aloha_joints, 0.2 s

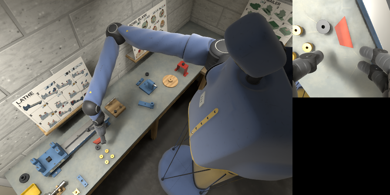R joints 85 24 -111 104 -65 -15 -125, 703 -29 942, 10 4 -99, 38 -93 0, 65, tips 0 -44 177, 15 43 178, -15 43 178. Torso joints 911. Base. Camera 370 380 2106, 4 -53 -84, -100 -8 0
[1.487, 0.421, -1.935, 1.808, -1.137, -0.261, -2.174, 0.43, 0.000, -0.044, 0.177, 0.015, 0.043, 0.178, -0.015, 0.043, 0.178, 0.911, 0.000, 0.000, 0.000]

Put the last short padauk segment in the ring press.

[1.482, 0.413, -1.937, 1.792, -1.126, -0.269, -2.191, 0.42, 0.000, -0.044, 0.177, 0.015, 0.042, 0.178, -0.015, 0.042, 0.178, 0.911, 0.000, 0.000, 0.000]
